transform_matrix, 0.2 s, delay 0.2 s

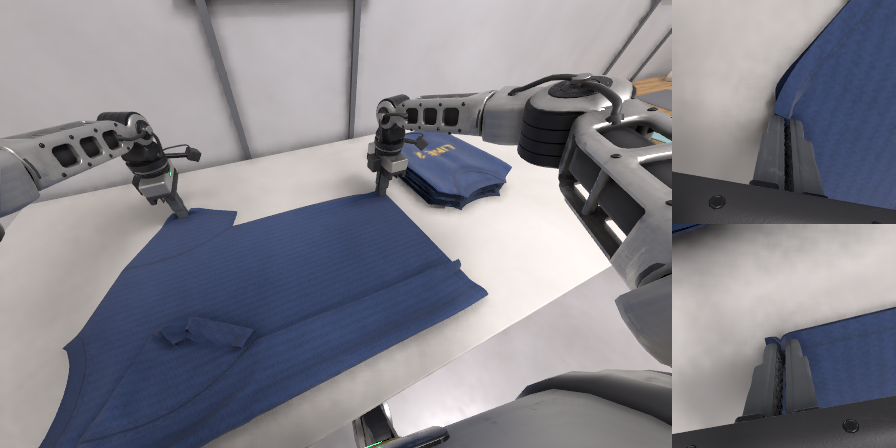R 581 -267 17, 0 0 -100, -99 -16 0, 5. L 619 256 18, 0 0 -100, -99 -16 0, 3. Base. Head -14 46. Camera 118 -20 404, 68 -17 -72, -25 -97 0
right matrix: 0.159 -0.987 -0.004 0.581 -0.987 -0.159 -0.001 -0.267 0.001 0.004 -1.000 0.017; gripper: 0.005
left matrix: 0.160 -0.987 0.002 0.619 -0.987 -0.160 -0.004 0.256 0.004 -0.002 -1.000 0.018; gripper: 0.003
base: 0.000 0.000 0.000
head: -0.248 0.800

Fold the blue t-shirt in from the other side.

right matrix: 0.158 -0.987 -0.004 0.578 -0.987 -0.158 0.000 -0.268 0.000 0.004 -1.000 0.028; gripper: 0.006
left matrix: 0.160 -0.987 0.002 0.607 -0.987 -0.160 -0.004 0.254 0.004 -0.001 -1.000 0.038; gripper: 0.000
head: -0.248 0.797
